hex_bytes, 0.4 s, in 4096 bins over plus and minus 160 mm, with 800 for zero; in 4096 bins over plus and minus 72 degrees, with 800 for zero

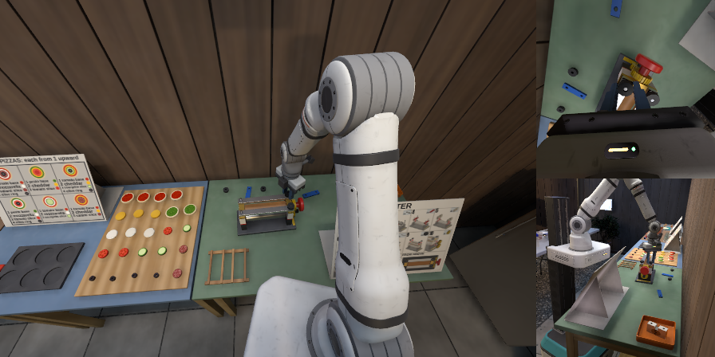R 80 659 483, 0 100 0, 62 0 -79, 27. Base. Camera 810, 0 76 65, 100 0 0

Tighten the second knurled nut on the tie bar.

8028068038037FFDB2FFF800800800
